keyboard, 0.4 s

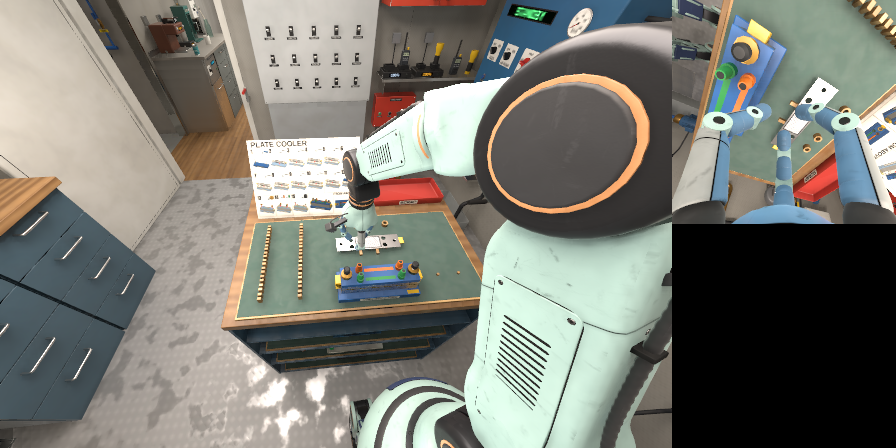R 61 515 396, 1 100 2, -9 -2 100, 32, tips 0 -25 147, 20 12 146, -20 12 146. Base. Head -5 49. Camera 680, 0 75 66, 100 0 0

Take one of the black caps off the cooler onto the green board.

> a24 f2 s65 z4
